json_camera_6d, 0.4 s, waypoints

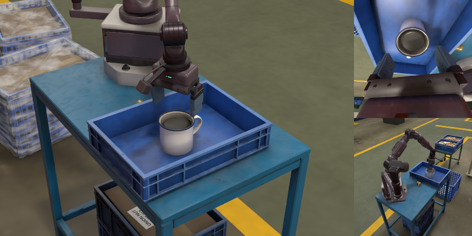R 0 -37 1256, 4 80 60, -85 -29 45, 94. Camera 791, 0 -84 -55
{"arm": {"position": [0.000, -0.037, 1.256], "rotation": [-0.533, 0.524, -0.664, -0.845, -0.293, 0.447], "gripper": 0.094}}

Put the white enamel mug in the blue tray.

{"arm": {"position": [0.000, -0.077, 1.230], "rotation": [-0.533, 0.525, -0.663, -0.845, -0.294, 0.446], "gripper": 0.094}}
